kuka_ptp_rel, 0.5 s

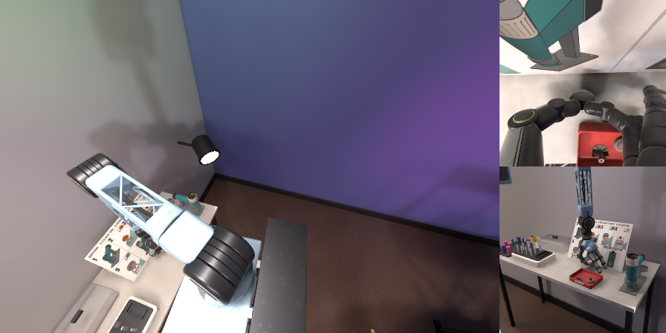R joints 18 81 -1 97 24 2 56, 590 -183 27, 0 0 -100, -15 -99 0, 5, tips 0 -16 157, 30 110 169, 0 12 159, -30 109 169. Torso joints 883. Camera -43 125 1234, 15 -67 -73, -98 -21 0

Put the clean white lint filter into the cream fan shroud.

PTP_REL {A1 -0.01, A2 -2.07, A3 -0.08, A4 1.91, A5 0.07, A6 0.17, A7 -0.11}
GRIP(0.0)
SET_index({index_x 0.0, index_y -7.2, index_z 3.8})
SET_ring({ring_x 0.0, ring_y -4.5, ring_z 3.0})
